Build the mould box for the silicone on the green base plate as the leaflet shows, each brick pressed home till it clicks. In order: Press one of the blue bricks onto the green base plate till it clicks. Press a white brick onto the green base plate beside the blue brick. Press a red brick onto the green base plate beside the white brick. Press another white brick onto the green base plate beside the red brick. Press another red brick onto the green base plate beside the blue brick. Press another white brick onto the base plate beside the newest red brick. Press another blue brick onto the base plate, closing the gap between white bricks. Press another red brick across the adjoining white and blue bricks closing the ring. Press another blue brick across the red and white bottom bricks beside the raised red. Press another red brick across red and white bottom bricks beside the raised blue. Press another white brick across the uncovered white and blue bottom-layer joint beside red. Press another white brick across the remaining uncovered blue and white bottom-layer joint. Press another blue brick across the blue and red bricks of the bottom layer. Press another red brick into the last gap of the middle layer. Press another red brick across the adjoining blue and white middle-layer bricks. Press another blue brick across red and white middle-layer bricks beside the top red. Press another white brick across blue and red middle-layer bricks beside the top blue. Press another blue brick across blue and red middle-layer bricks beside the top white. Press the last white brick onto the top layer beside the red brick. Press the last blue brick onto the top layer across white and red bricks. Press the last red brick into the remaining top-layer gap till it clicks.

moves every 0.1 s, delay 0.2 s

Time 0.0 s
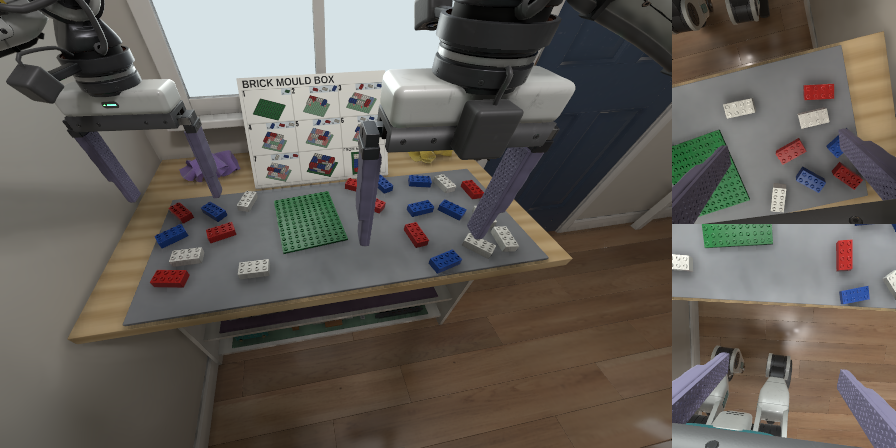C546 R527558301500600500600500507128e596520295 L433571335500600500400500493128e390520276 E496546

hold
R500497500 L500497500
R500490500e500490500 L500490500e500491500
R500482500e500482500 L500482500e500482500
R500478500e500478500 L500478500e500478500
R500479500e500479500 L500479500e500479500
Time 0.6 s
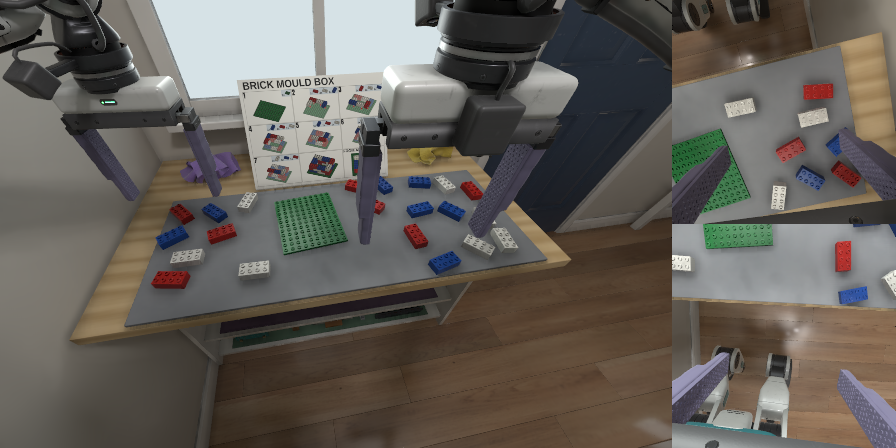C546 R527558301500600499600500507128e596521295 L433571335500600500400500493128e390521276 E496546

R500483500e501482500 L500483500e499481500
R500491500e501490500 L500492500e499489499
R500498500
hold
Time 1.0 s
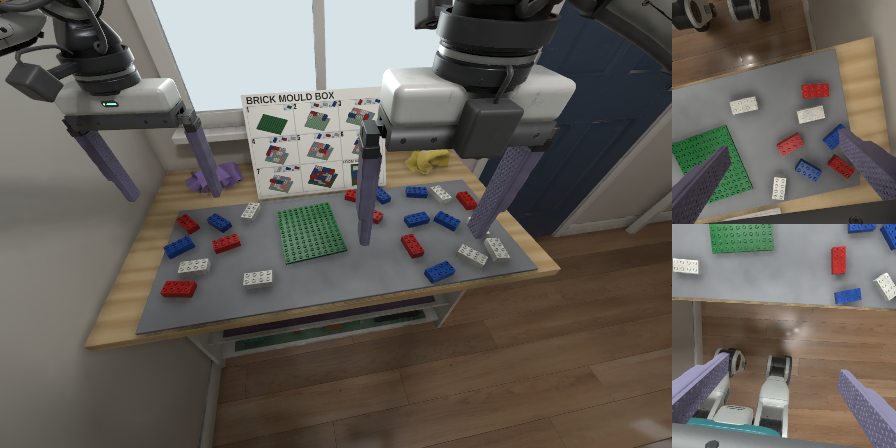C546 R527559301500600500600500507128e596521295 L433572335500600500400500493128e390521276 E496546

hold
hold
R509505498500501500500e513498493
R520511496500503500500e525496485
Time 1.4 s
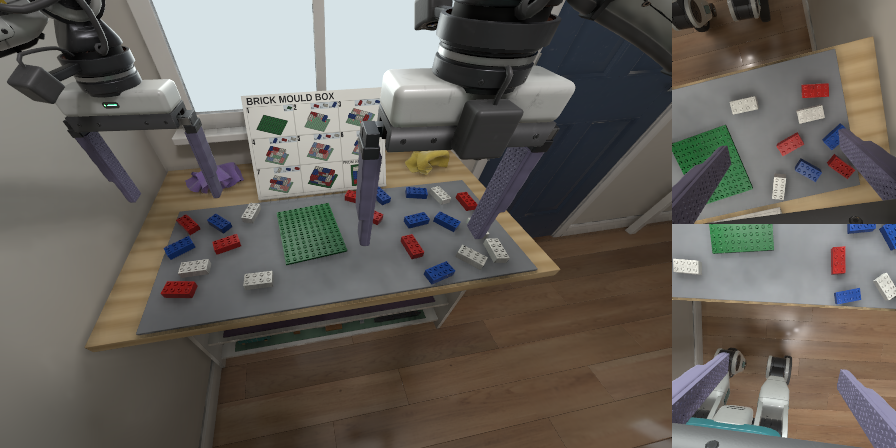C546 R527558301500600500600500507128e596521295 L433572335500600500400500493128e390520276 E496546

R533516496500506500500e537495475
R542521496500508500500e544496466
R547524495500510500500e545506462
R548524493500511500500e543516460
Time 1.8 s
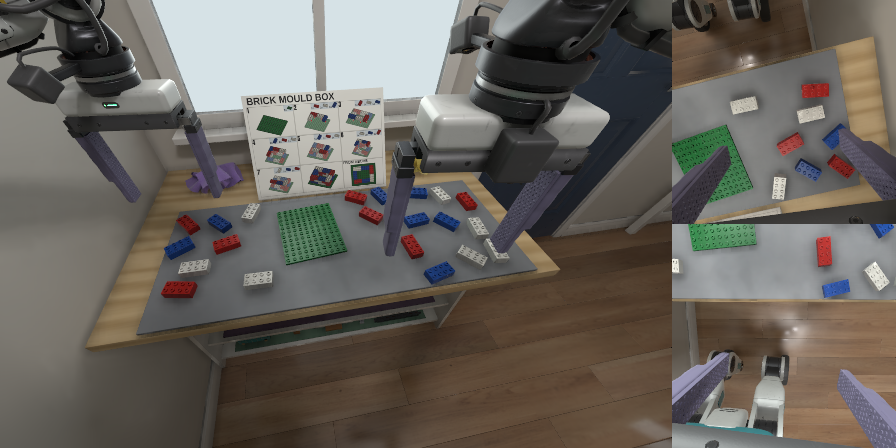C546 R538564299500600500600500500128e606519289 L433572335500600500400500493128e390520276 E496546

R549525492500513500500e539520457
R550526492500514500500
R551527492499514499500
R550528493499514499500
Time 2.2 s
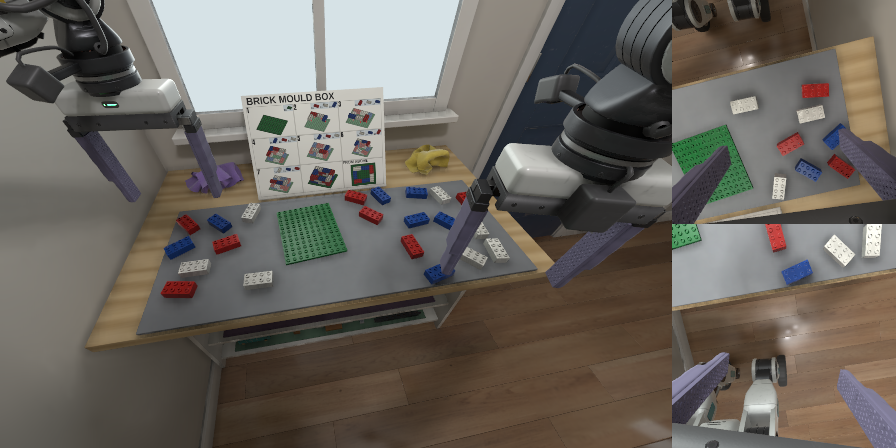C546 R559575296499600500598501482128e625525271 L433572335500600500400500493128e390520276 E496546

R549527494500514499500
R549525494500514499500
R550525494500514499500
R551526494500514499500
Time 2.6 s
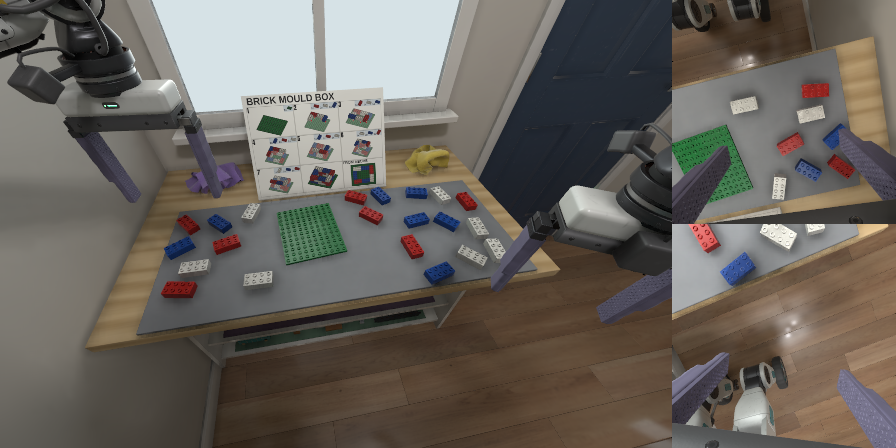C546 R581587293499600500592501462128e636533247 L433572335500600500400500493128e390520276 E496546

R551526494500513499500
R549526493500512499500
R546524494501510499500e499501468
R542520495501508500500e499502476
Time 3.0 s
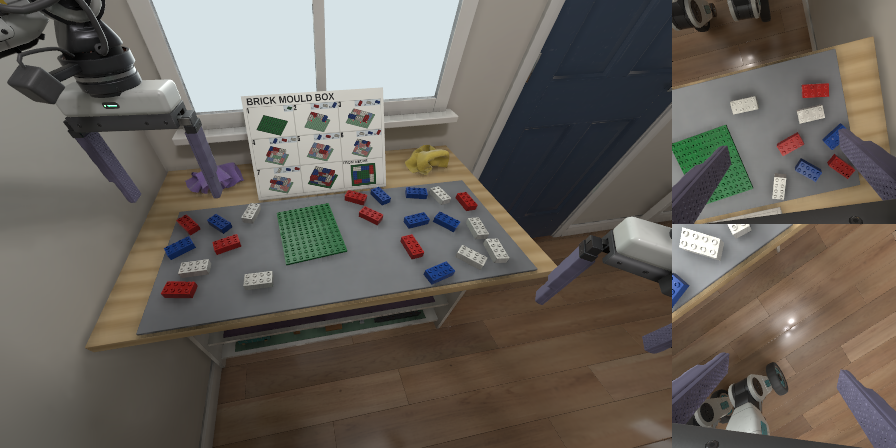C546 R603599290499600499583500444128e639536226 L433572335500600500400500493128e390520276 E496546

R534514496500506500500e499501484
R525508497500504499500e499500490
R513503498
R504501500
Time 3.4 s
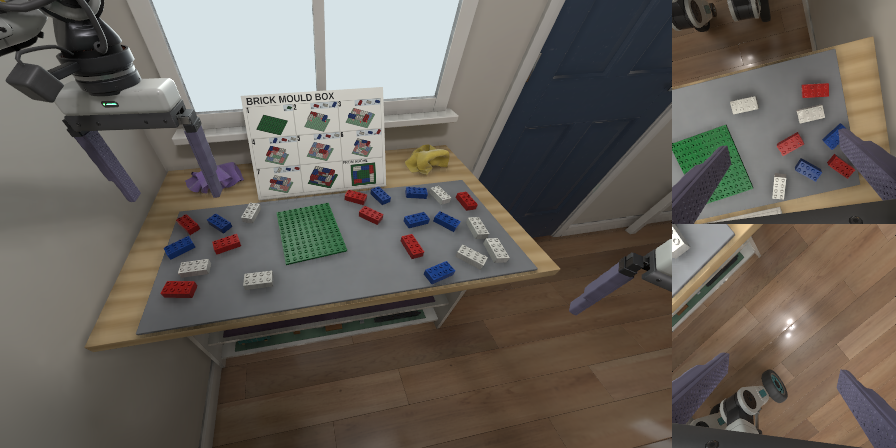C546 R620606288499600500576501435128e638536215 L433571335500600500400500493128e390520276 E496546

hold
hold
hold
B500500497
B500500491
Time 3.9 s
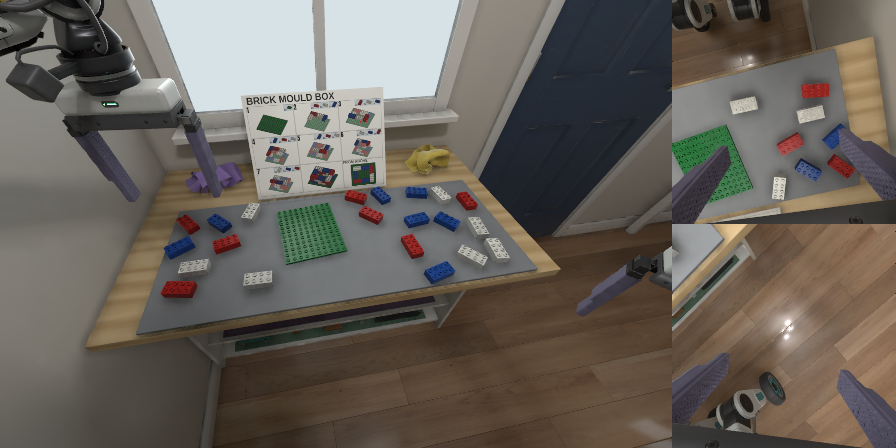C546 R622607287500600500575500434128e638536214 L433571335500600500400500493128e390520276 E496546

B500500483
B500500477
R500500499 B500500470
B500500464
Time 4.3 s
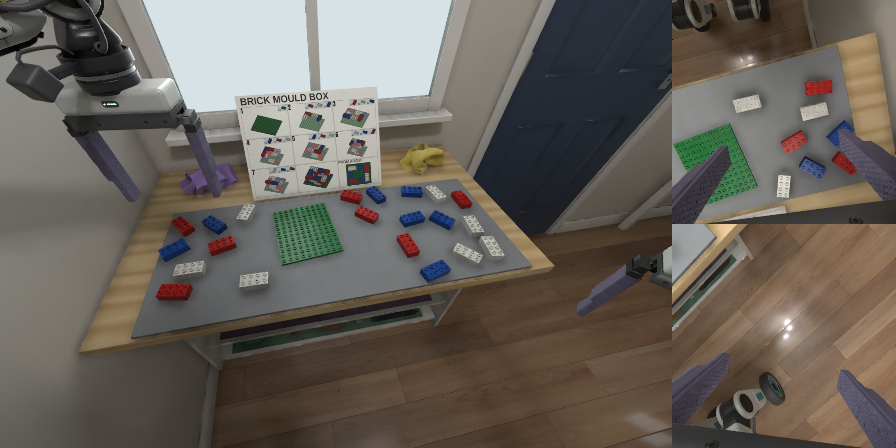C546 R622607287500600500575500434128e638536214 L433571335500600500400500493128e390520276 E496546

R501500499 L501500500 B500500458
B500500453
B500500447
B500500442
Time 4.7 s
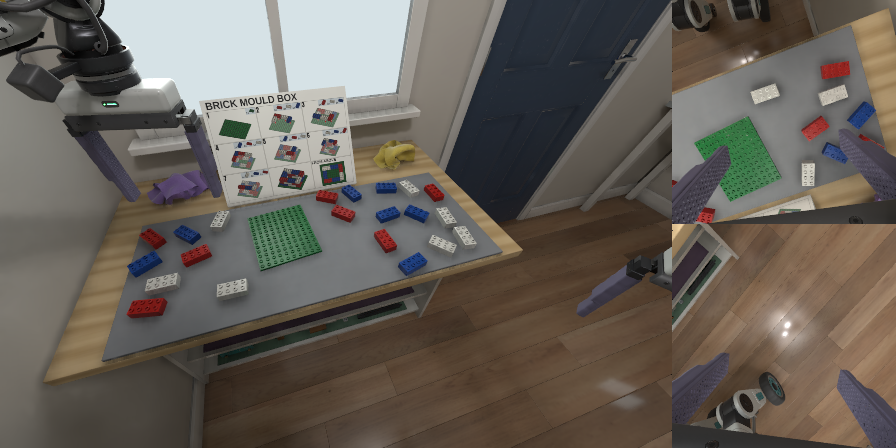C546 R622607287500600500575500434128e638536214 L433571335500600500400500493128e390520276 E496546

B500500437
B500500433
L501500501 B500500429
B500500426
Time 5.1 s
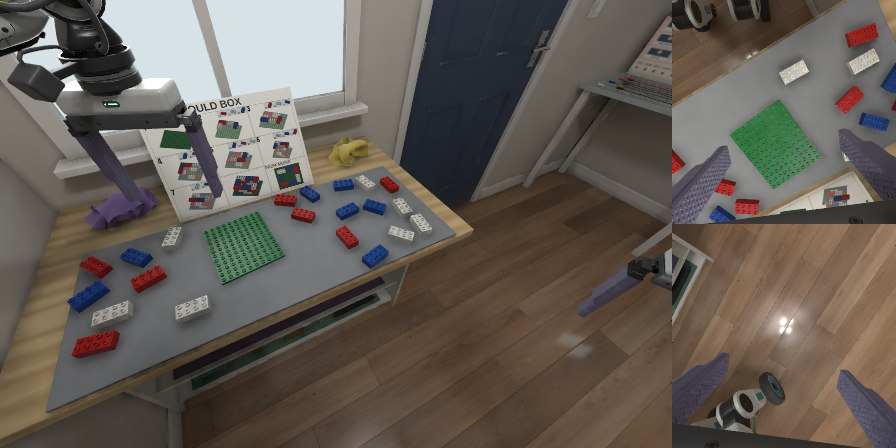C546 R622607287500600500575500434128e638536214 L433571335500600500400500493128e390520276 E496546

R500500499500501500500 B500500423
B500500420
B500500418
B500500417
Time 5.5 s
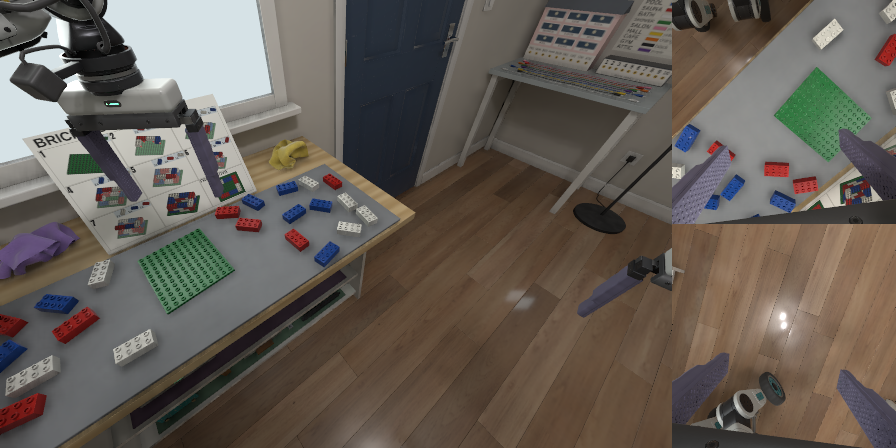C546 R622607287500600500575500434128e638536213 L433571336500600500400500493128e391520276 E496546

B500500417
B500500417
B500500417
B500500417
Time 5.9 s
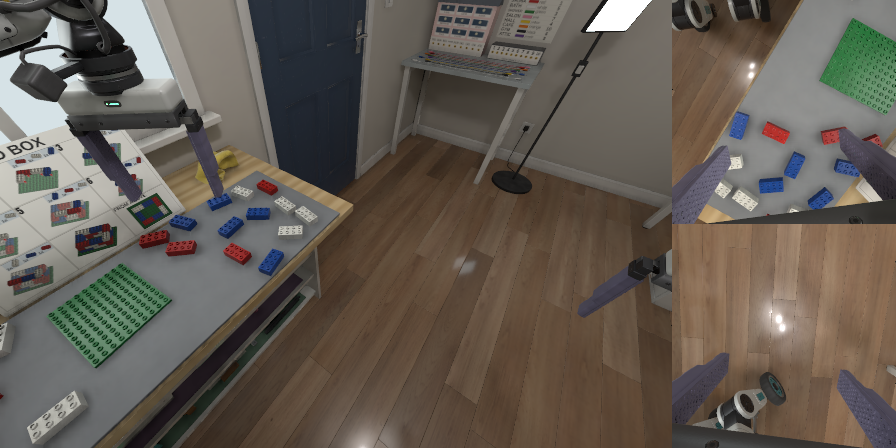C546 R622607287500600500575500434128e638536213 L433571336500600500400500493128e391520276 E496546

B500500418
B500500421
B500500424
B500500426
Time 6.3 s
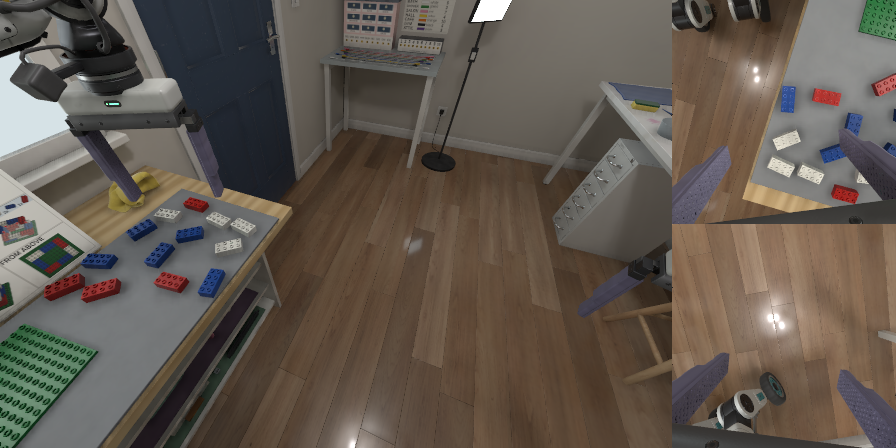C546 R622607287500600500575500434128e637536213 L433571336500600500400500493128e391520276 E496546

B500500429
B500500434
B500500439
B500500443
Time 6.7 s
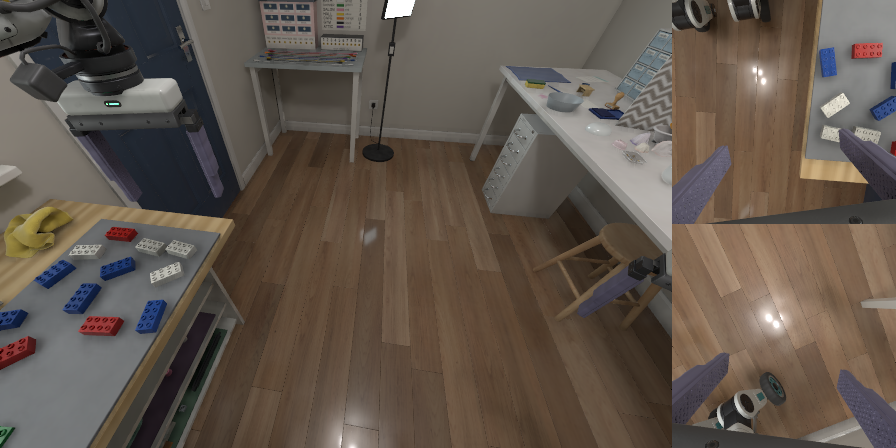C546 R622607287500600500575500434128e637536213 L433571336500600500400500493128e391520276 E496546

R500500501 L499500499 B500500448
B500500454
B500500460
B500500465
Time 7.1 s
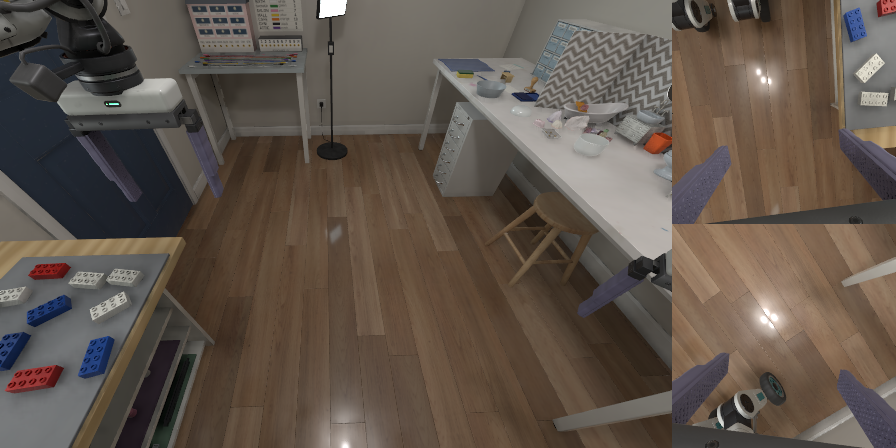C546 R622607287500600500575500434128e637536213 L433571336500600500400500493128e390520276 E496546

B500500472
B500500479
R499500501500499500500 L499500500 B500500485
B500500491
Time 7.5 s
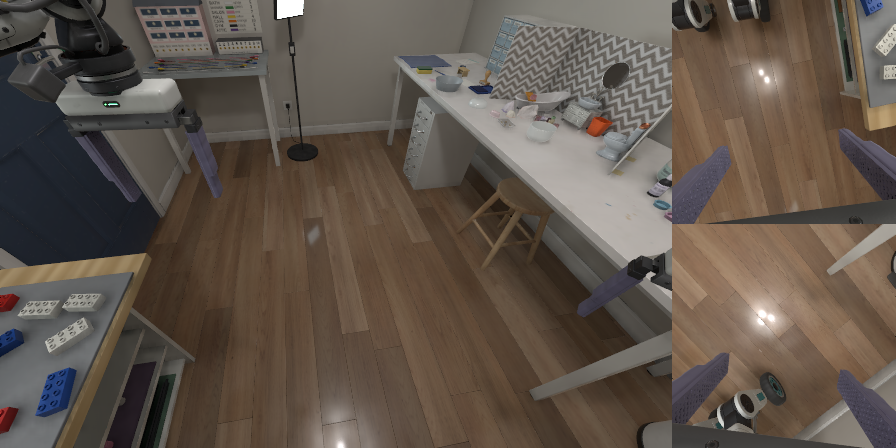C546 R622607287500600500575500434128e637536214 L433571335500600500400500493128e390520276 E495546

L499500500 B501500499
B503500507
B507500515
B511500523
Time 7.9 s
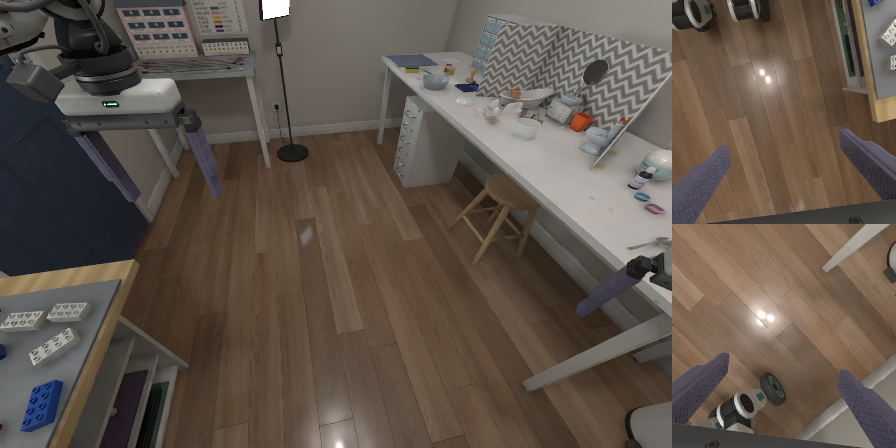C546 R622607287500600500575500434128e637536214 L433571335500600500400500493128e390520276 E495546

R499500501 L499500500 B515500531
B519501539
B522501546
R500500501 B525501553
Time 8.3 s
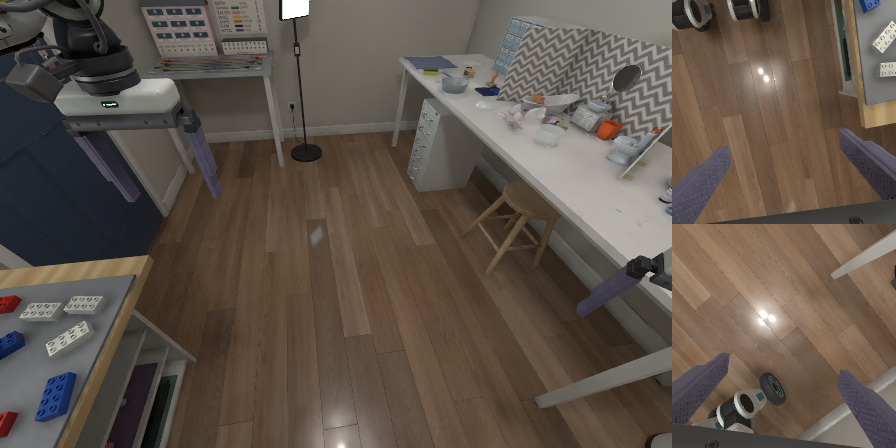C546 R622607288500600500575500434128e638536214 L433571335500600500400500493128e390520276 E495546

R500500501 L500501500 B528502559
B530502564
L499501500 B532502569
B535502573
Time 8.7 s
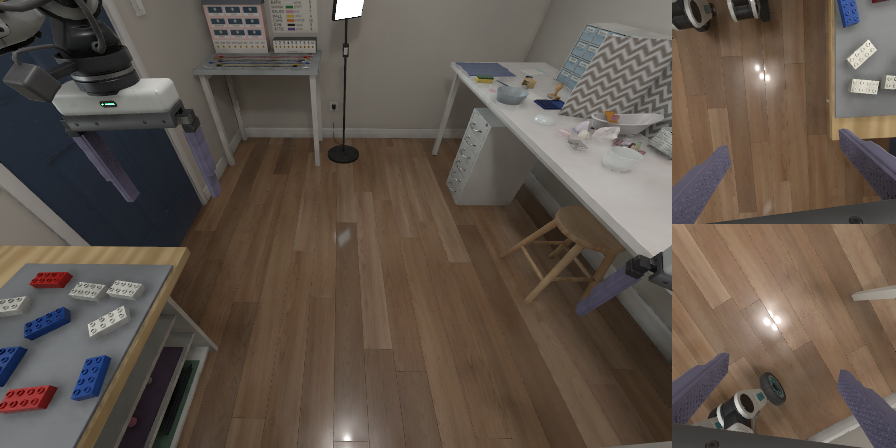C546 R622607288499600500575500434128e637536214 L433571335500600500400500493128e389520276 E495546

R500500501 B537503577
R499500501 B537503579
L499500500 B538503581
B539503582
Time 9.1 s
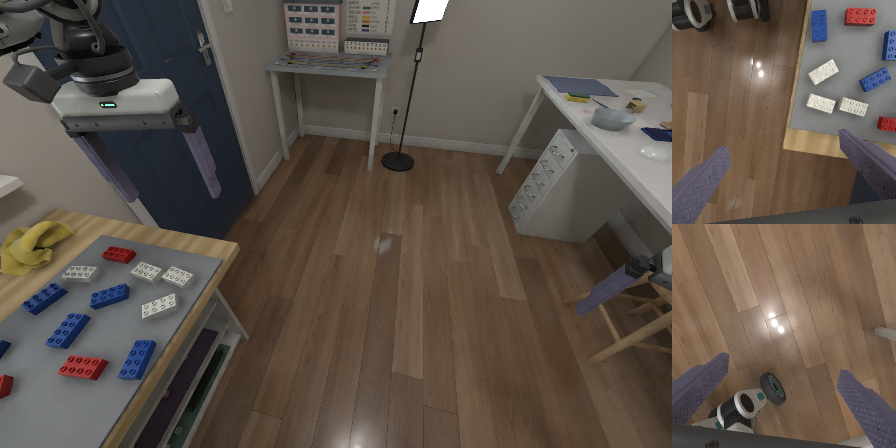C546 R622607288499600500575500434128e637536214 L433571335500600500400500493128e389520275 E495546

L499500500 B539503582
B538503581
B537503579
B536502576
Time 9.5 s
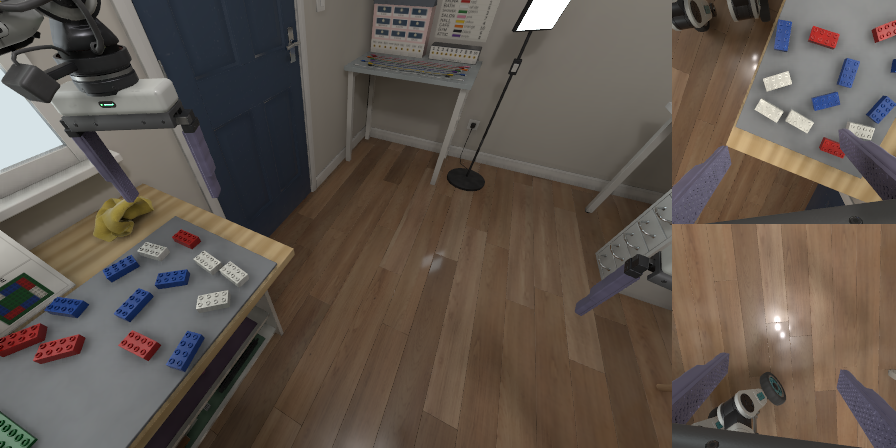C546 R621607288499600500575500434128e638536214 L432571335500600500400500493128e389520275 E495546

B534502573
L501500500 B532502569
B530502564
B528502559
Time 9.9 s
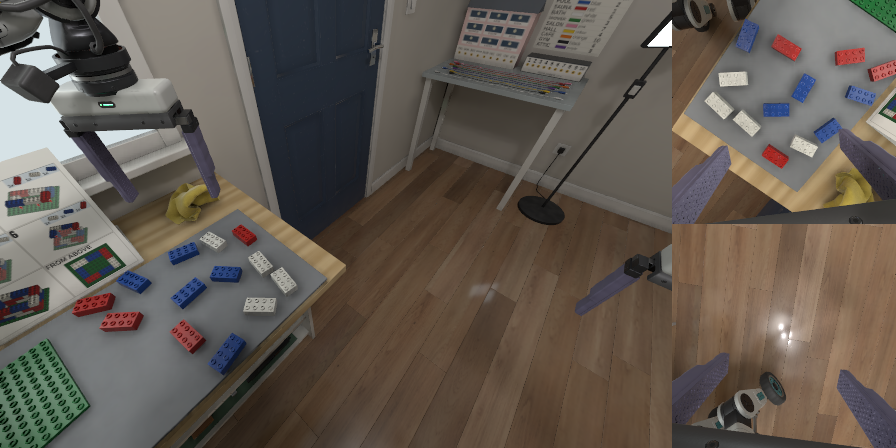C546 R621607288500600500575500434128e638535214 L432571335500600500400500493128e389520275 E496546

B525501553
B522501546
R501500499 B518500539
L501500500 B515500531
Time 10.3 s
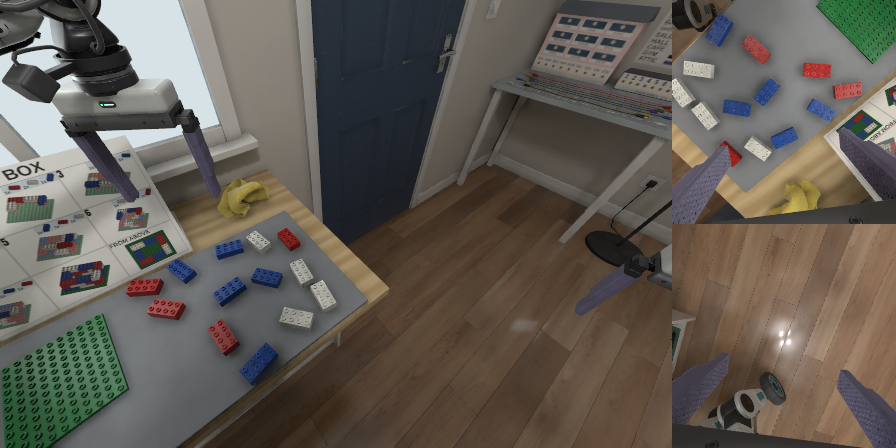C546 R622607288500600500575500434128e638535214 L433571335500600500400500493128e390520275 E496546

R501500499 B511500523
B507500515
R500500499 L501499500
L501499500
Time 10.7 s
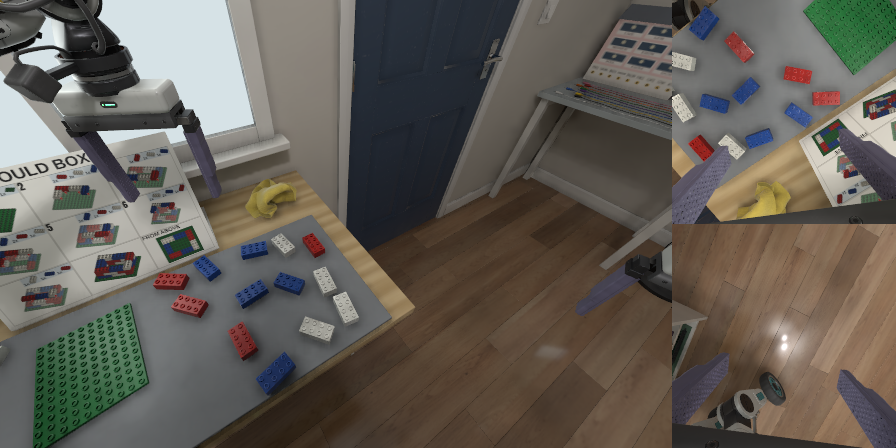C546 R622607288500600500575500434128e638535214 L433571335500600500400500493128e390520275 E496546

R501500499
hold
hold
hold
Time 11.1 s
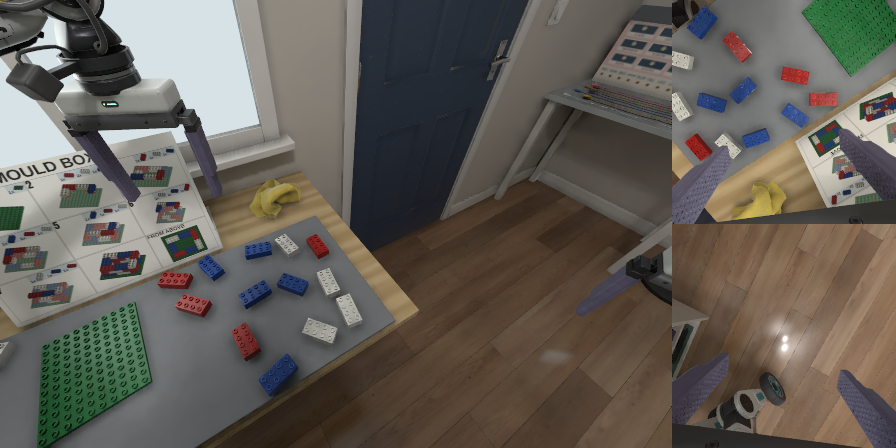C546 R622607287500600500575500434128e638536214 L433571335500600500400500493128e390520276 E496546

hold
E506501
E526505
E556510
E582515
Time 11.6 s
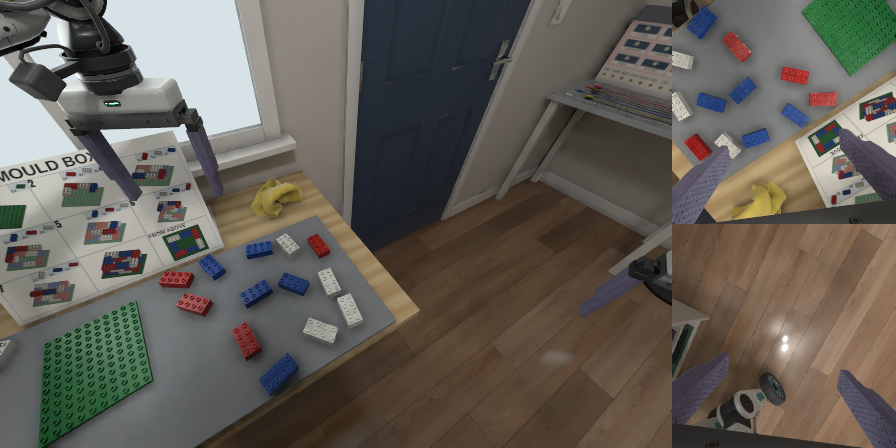C546 R623607286500600500575500433128e637535212 L434571336500600500400500494128e391520277 E496546

E591517
E577514
E548509
hold
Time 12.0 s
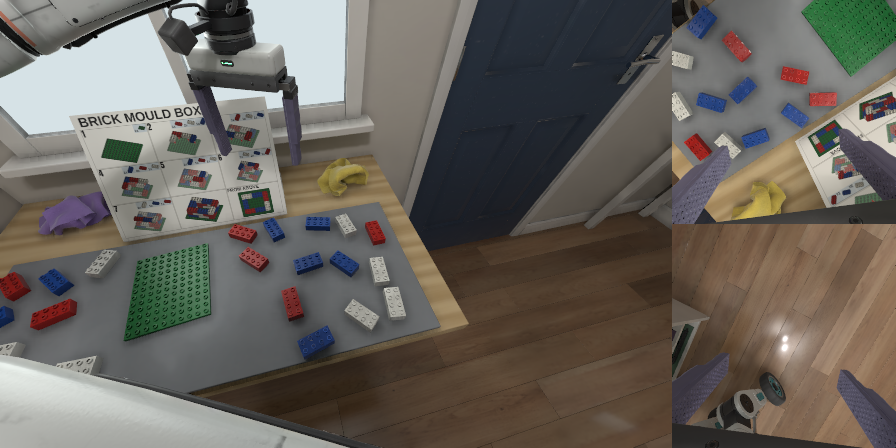C549 R635606244500600500549500413128e625534170 L473570353500600500404500527128e412519311 E515550

hold
hold
hold
hold
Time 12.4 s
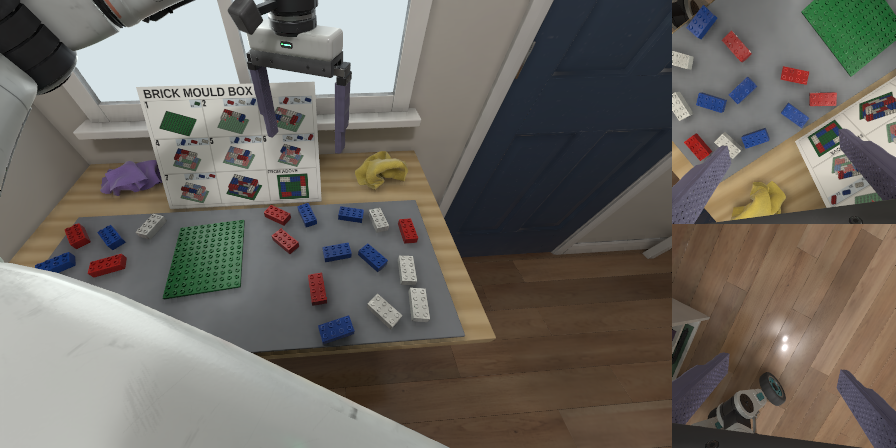C550 R636605228500600500538500408128e617534156 L488569356500600500407500538128e423518321 E522551

hold
L499511502500496500460
L498523504500490500460
L497536506500483500460
L496544507500476500460
L495549507500471500460
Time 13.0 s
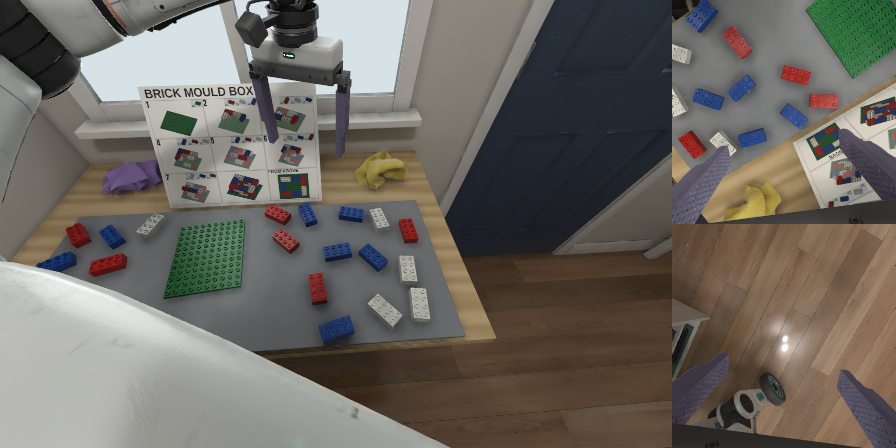C550 R636605228500600500538500408128e617534156 L487574356500600500405500531118e422520322 E522551

L495550508500469500468
L495549507500470500500
L494545506501474499500
L494535506501482499500
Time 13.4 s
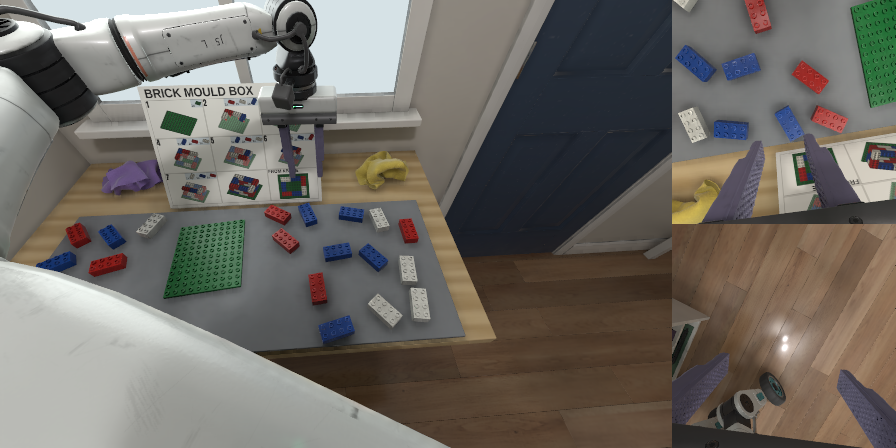C550 R636605228500600500538500408128e617534156 L485595360499600500400499490045e421529322 E522551

L495524506500489500500
L498512504500495500500
hold
L500500500
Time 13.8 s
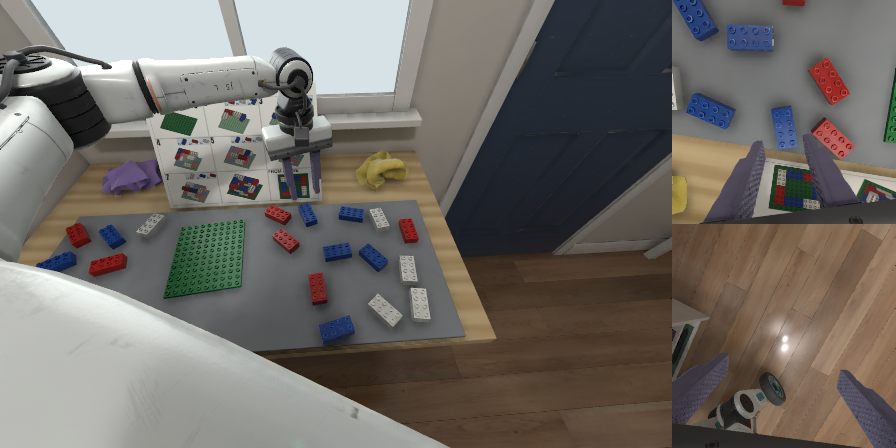C550 R636605228500600500538500408128e617534156 L483611362500600500408500461045e420536322 E522551

hold
L500502500
L501511497
L501521495e499505499
